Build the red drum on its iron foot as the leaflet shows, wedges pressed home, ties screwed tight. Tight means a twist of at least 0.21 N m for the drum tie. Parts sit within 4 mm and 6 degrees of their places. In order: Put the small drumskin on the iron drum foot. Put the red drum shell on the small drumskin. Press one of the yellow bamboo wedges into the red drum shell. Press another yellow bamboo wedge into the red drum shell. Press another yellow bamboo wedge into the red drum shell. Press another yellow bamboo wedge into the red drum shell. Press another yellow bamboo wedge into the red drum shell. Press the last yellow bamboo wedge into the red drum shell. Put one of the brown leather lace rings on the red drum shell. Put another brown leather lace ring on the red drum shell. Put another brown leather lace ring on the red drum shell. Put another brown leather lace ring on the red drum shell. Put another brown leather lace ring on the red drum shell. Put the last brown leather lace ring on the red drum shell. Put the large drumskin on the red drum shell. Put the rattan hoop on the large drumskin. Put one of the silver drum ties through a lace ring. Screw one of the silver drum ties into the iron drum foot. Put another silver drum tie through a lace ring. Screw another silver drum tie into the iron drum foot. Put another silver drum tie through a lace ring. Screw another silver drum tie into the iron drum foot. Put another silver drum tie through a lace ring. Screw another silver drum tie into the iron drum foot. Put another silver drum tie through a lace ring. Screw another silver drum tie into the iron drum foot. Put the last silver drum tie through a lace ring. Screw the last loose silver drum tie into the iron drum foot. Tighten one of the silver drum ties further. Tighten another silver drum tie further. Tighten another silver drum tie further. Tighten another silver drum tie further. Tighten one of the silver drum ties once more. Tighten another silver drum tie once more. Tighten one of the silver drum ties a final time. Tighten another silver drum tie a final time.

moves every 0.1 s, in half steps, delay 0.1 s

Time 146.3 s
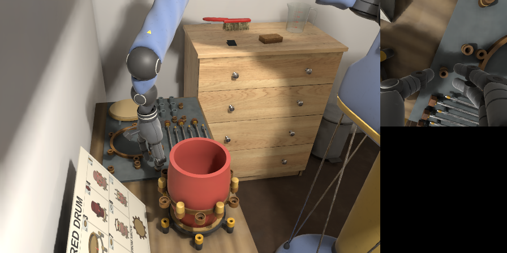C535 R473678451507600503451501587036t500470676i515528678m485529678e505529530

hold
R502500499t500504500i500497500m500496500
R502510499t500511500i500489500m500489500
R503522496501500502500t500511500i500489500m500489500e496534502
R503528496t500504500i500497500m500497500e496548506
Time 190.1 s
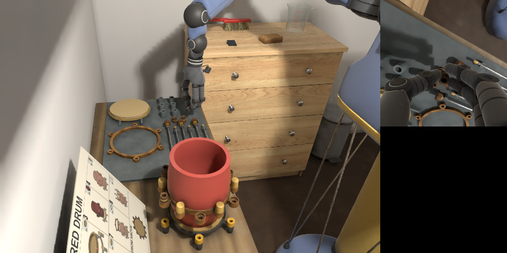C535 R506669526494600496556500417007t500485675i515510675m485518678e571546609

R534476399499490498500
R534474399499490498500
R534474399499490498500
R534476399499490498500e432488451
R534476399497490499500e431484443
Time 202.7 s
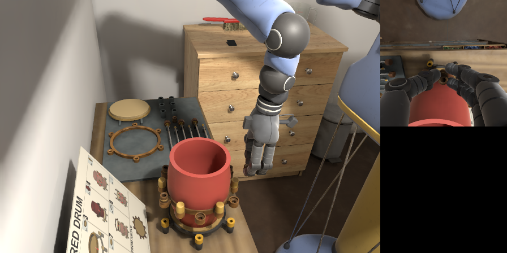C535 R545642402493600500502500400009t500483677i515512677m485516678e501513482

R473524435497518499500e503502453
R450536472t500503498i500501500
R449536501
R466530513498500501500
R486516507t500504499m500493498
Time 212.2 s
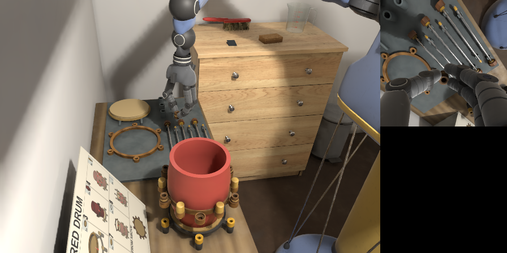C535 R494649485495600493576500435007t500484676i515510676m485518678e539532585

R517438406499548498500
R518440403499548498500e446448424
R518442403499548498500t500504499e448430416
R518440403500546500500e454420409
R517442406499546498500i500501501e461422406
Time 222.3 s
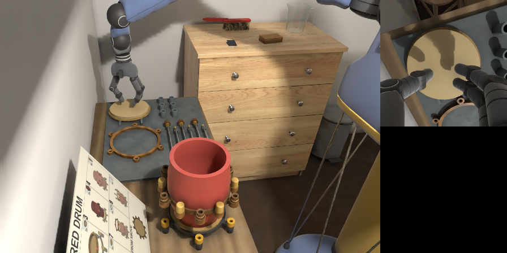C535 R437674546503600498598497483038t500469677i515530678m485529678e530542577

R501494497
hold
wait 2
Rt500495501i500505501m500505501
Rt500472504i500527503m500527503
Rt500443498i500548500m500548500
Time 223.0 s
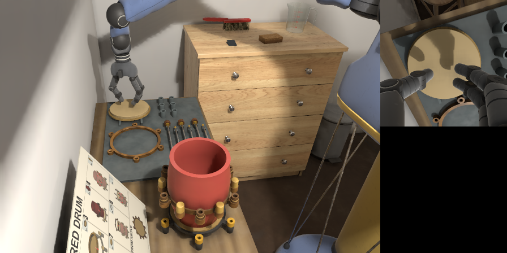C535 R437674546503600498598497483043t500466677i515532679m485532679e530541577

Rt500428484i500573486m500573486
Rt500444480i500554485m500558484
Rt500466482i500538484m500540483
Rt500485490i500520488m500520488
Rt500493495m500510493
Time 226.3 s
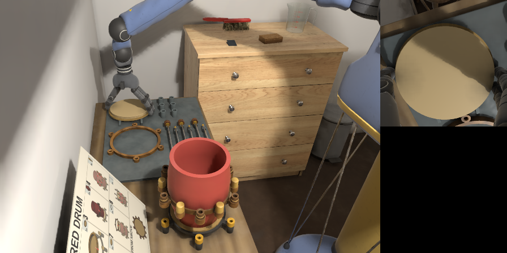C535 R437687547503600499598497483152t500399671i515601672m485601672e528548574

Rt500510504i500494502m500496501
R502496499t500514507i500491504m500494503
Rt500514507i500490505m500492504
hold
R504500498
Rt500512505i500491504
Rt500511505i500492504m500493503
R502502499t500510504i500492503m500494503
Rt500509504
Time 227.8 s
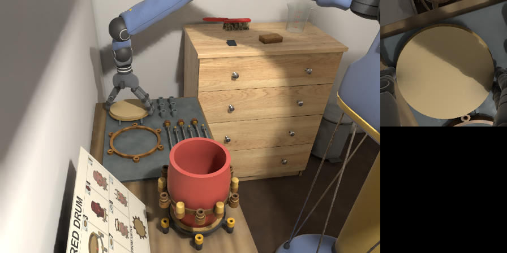C535 R437685547503600499598497483152t500401673i515600673m485601672e529547575

R504452498t500508503i500493503m500495502
R504464498t500507503e495484496
R502480499t500508504i500492504m500494503e492492493
Rt500511505i500490504m500492503
Rt500512506m500491504
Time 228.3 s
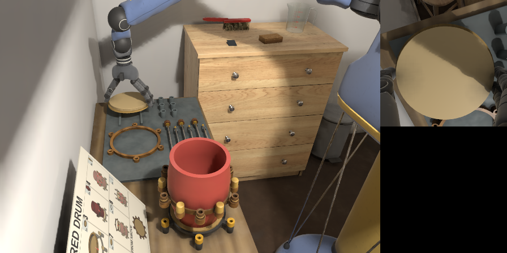C535 R437677547502600499598497483152t500401673i515600673m485601672e530543576

Rt500512505m500492503
R504492495i500491504m500493503
R515480477
R525466453
R535452433
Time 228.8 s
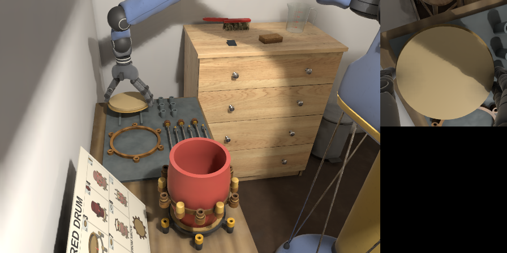C535 R439675544503600499598497482152t500401673i515600672m485601671e531541577

R540444421502498499500i500489505m500491504
R544440415e497474495
R546440414502500499500e496472493
R546438414
R544440415
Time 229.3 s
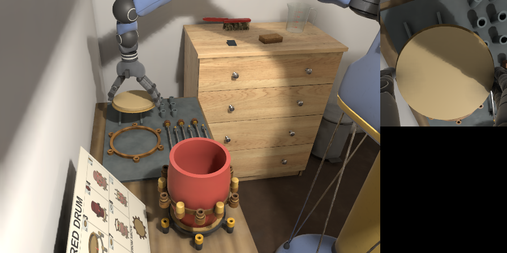C535 R449661522502600500599498483152t500401673i515600672m485601671e532534578

R544442415501500497500
R545440412e480462470
R545440412501500497500e479446464
R546438414502500499500e483450466
R546440414e484448463
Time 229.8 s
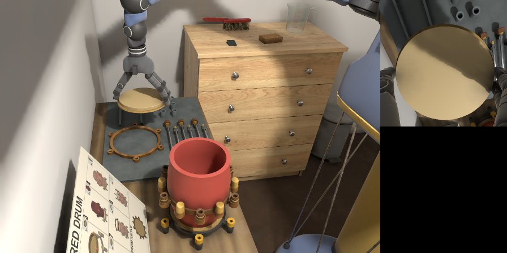C535 R461646499502600502598498483152t500401673i515600672m485601671e529523572

R547440415e482440455
R546440414501500497500
R546440414e478462453
R547444411502500499500e481444445
R547448411e482440438
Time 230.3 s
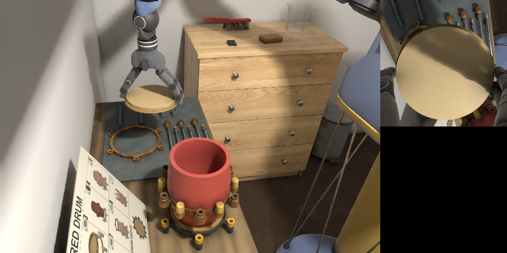C535 R472630476502600503598499482152t500401673i515600672m485601671e524508559

R549456407502500499500e478460439
R548462406e475474439
R550470405502498499500e473480433
R552478404e475468421
R553488401502500499500e479456412
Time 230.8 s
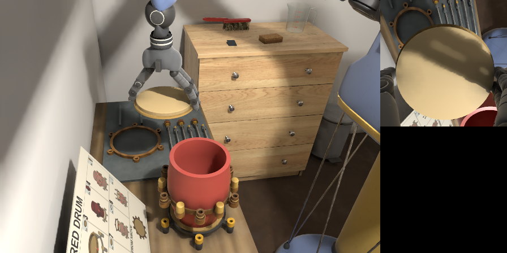C535 R485621451502600505599499483152t500401673i515600672m485601671e517497540

R553492401e479468410
R554494400e477488415
R554496403500500500500e475498416
R551498402502500499500e476500409
R551502402e478504408
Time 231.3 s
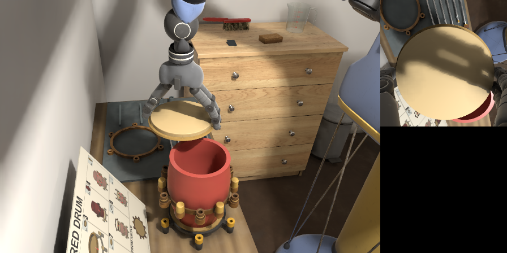C535 R498620425502600507598500482152t500401673i515600672m485601671e511491514

R551512406e479512412
R546522418500498500500e481518420
R528532450
R513540482
R503528501
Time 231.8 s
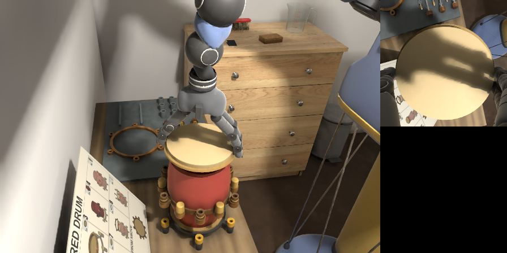C535 R508626405502600509599499483152t500401673i515600672m485601671e507495497

R501508502
hold
hold
hold
hold
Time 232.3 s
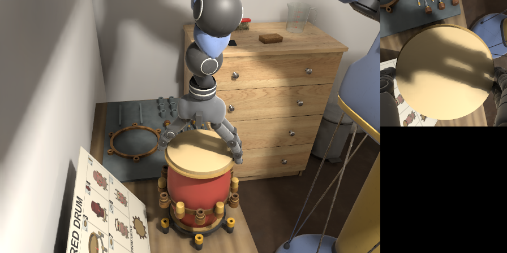C535 R508628405502600508599499483152t500401673i515600672m485601671e506496497

hold
R502500499
hold
hold
Rt500511505m500490505
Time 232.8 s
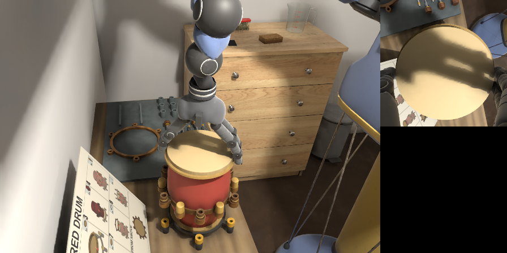C535 R508629405502600508599499483152t500401673i515600672m485601671e506497497

hold
R504502500
R505510502503500501500
R505514502
R504514500t500511505i500491504m500492504
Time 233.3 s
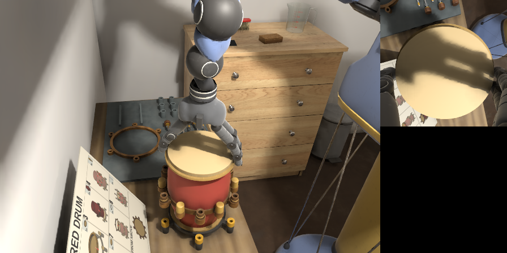C535 R509631406502600509599500483152t500401673i515599673m485600672e506498496

R502514499t500510504m500492503
R502514499i500492503m500493503
R504510498t500509504
R504504498t500511505i500491504m500492504
Rt500512505
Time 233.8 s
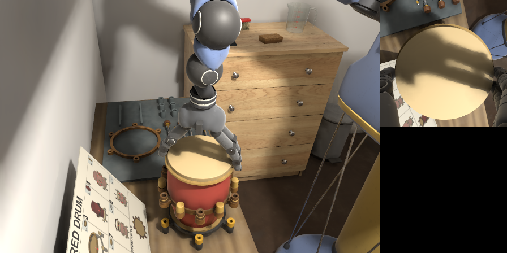C535 R509634406502600509599499483152t500401672i515600673m485600672e505500495

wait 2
Rt500506503i500495502m500495502
Rt500499500i500499500m500499500
Rt500498499i500501499m500501499
Rt500497498i500503498m500503498
Rt500497497i500504497m500504497
Rt500491493i500508494m500508494
Rt500487489i500512491m500512491
Ri500511493m500510494
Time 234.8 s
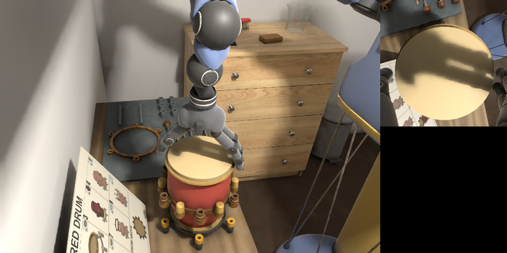C535 R509634406502600509599500483152t500391665i515608666m485609666e505500495

hold
Rm500502499
R502484499
R502460499e511474508
R495442512500508500500
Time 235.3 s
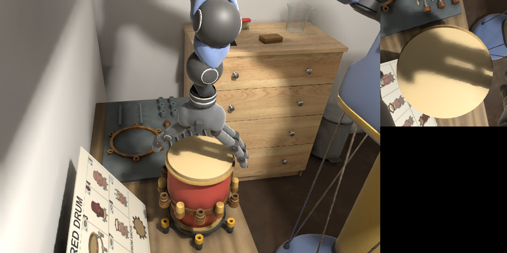C535 R508631406502600509599500483152t500384659i515615662m485615662e506497496

R481440532498520501500
R464456557498534501500
R447478577498546501500e512506588
R440492585498552501500e513516595
R441498586498554501500e514520594
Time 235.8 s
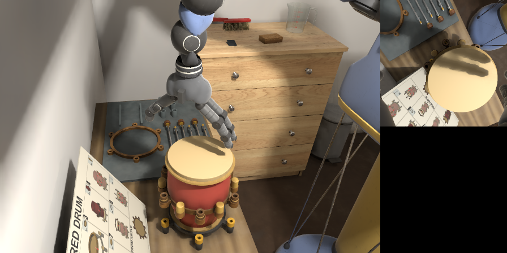C535 R497622422504600506587500451152t500384659i515615662m485615662e510495517

R443498586498552501500e516524588
R441498586499552503500e518524587
R444504587499552503500e520526584
R444514587499552503500e520532578
R445528582499550503500e517536568
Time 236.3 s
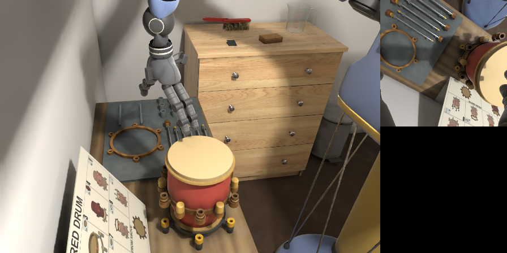C535 R481624446505600502554499416152t500384659i515615662m485615662e516501540

R446540579499548503500
R451552572500544504500
R457564565500542504500
R460572559500538504500
R464578557500534504500e501554529
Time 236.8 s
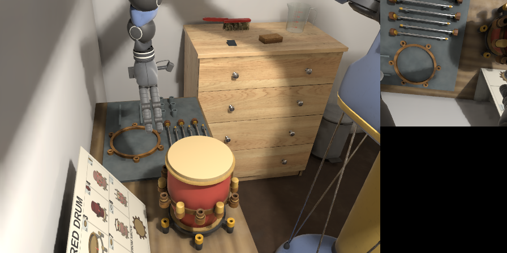C535 R468639466504600499515499401152t500384659i515615662m485615662e518514553

R466582556500532504500e500552522
R465582554500532504500e501552520
R465582554500532504500
R467582553500534504500
R465580554500534504500
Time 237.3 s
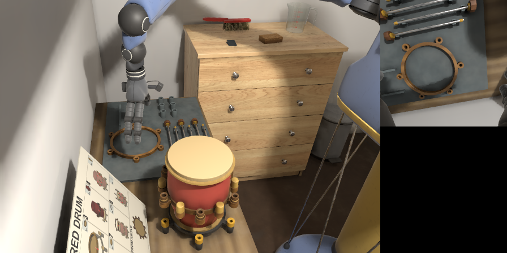C535 R458663482502600499483499401152t500384659i515615662m485615662e518528558

R465580554500532504500e497556508
R472572541500526504500e496544502
R487558522501516502500e495538498
R496536506e495532494
R499512498e497514499
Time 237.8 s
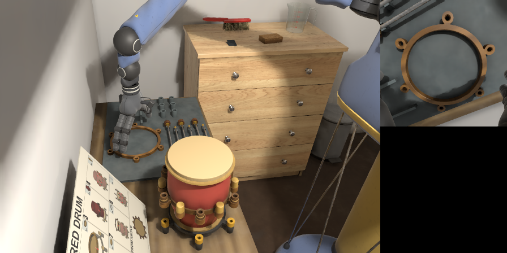C535 R451680492501600499464500407152t500384659i515615662m485615662e517538559

Re500508500
R501492497499500503500
R504498498
hold
hold
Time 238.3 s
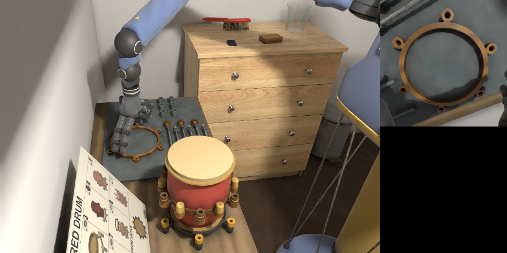C535 R451681491500600499464499407152t500384659i515615662m485615662e518539559

R502514499
R502528499
R504534498
R501528497
R504516498501500502500
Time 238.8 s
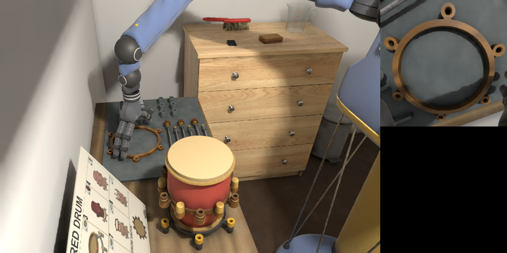C535 R451688491500600499464499407152t500384659i515615662m485615662e517543558

hold
hold
hold
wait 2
Rt500506506i500492505m500492505
R502498499t500510509i500488508m500488508
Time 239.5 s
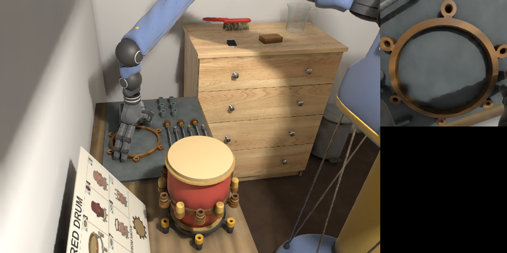C535 R452689491500600499464499407152t500385659i515615662m485615662e517544558

Rt500511509i500489508m500489508
Rt500504503i500498501m500498501
Rt500506503i500497501m500496501
Rt500509505i500494503m500493503
Rt500511505i500492504m500492504
R501498497t500510505m500492504
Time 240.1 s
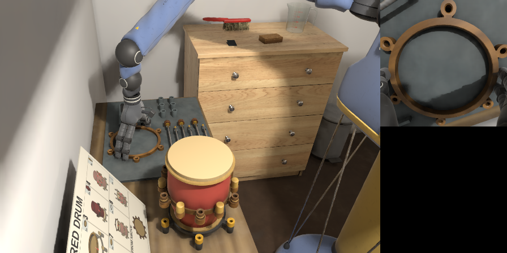C535 R451689491500600499464499407152t500395668i515605669m485605668e517544558

Rm500492504
R502500499
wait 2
R502502499
hold
R502498499
R502488499
R502474499
R504456498e503476501
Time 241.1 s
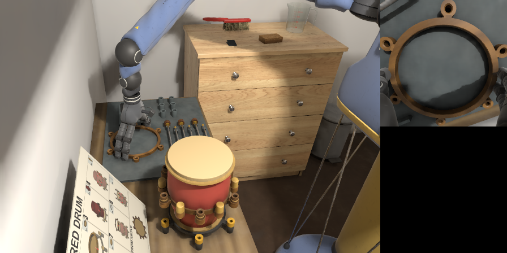C535 R451687491500600499464499407152t500395668i515605669m485604669e517543558

R504452498e500476500
R502458499
R501472497
R504490498
hold
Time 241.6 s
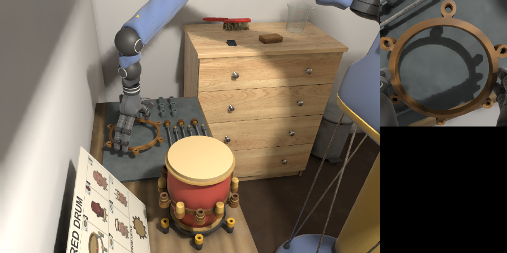C535 R451679491500600499464499407152t500395668i515605669m485604669e518538560

hold
hold
Ri500492504m500491505
hold
hold
hold
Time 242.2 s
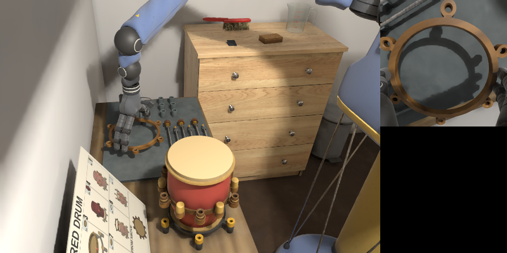C535 R451679491500600499464499407152t500395668i515604669m485604669e518538560

R508472489
R516444478
R522420468500502500500e504464500
R526410464e504456495
R528404463
